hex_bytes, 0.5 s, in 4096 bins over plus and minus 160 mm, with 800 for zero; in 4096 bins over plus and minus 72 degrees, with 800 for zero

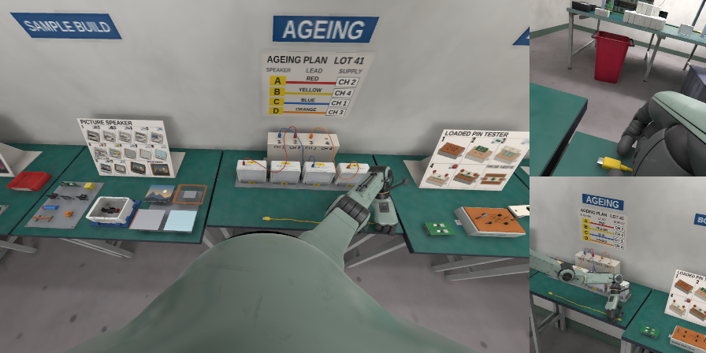R 560 794 291, 37 92 -8, -16 -2 -99, 10, tips 22 35 129, 24 76 130, 8 52 89, -13 48 79. Base. Camera 1575, 0 82 58, 100 0 0

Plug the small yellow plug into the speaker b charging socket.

7E97FF859800800800EB18008168028037FC801800800800800800800800800800
